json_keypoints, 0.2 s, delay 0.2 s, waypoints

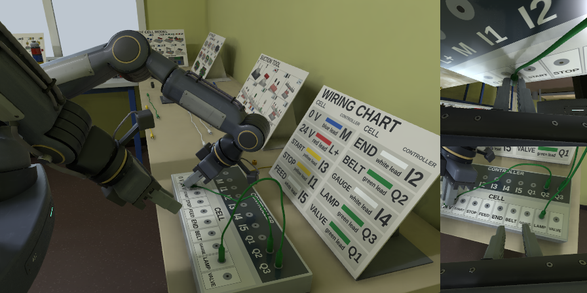R 420 -98 938, 63 20 -75, 30 -95 0, 26. L 493 116 844, -56 43 -71, -61 -79 0, 11. Base. Camera 385 -582 1267, 23 88 -42, 97 -26 0
{"right": {"points": [344.2, -121.5, 1027.9, 413.2, -76.1, 937.9, 426.7, -119.7, 937.9]}, "left": {"points": [560.1, 64.2, 929.4, 483.8, 104.0, 844.5, 502.5, 128.2, 844.5]}, "base": [0.0, 0.0, 0.000]}

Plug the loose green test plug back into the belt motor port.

{"right": {"points": [344.0, -121.3, 1027.7, 413.1, -75.8, 937.9, 426.6, -119.4, 937.8]}, "left": {"points": [562.2, 63.0, 931.1, 488.9, 107.7, 846.6, 501.2, 123.4, 846.6]}, "base": [0.0, -0.4, 0.000]}
